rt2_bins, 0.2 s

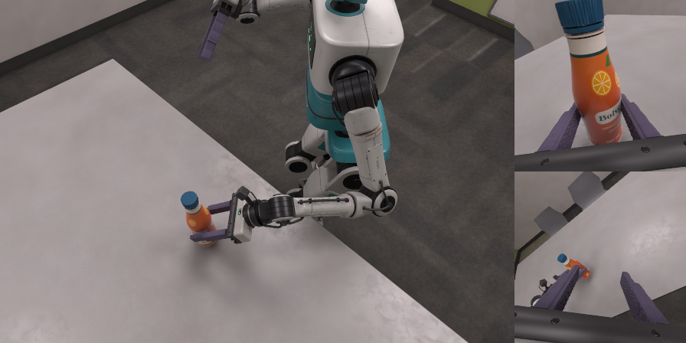R 436 88 381, 37 67 -65, 30 -74 -60, 76. L 442 452 88, 87 -3 -49, -4 -100 -1, 66. Camera 254 897 996, 3 -57 -82, -100 -5 0

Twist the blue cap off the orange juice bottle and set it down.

0 133 127 116 125 163 94 104 141 85 128 127 129 106 141
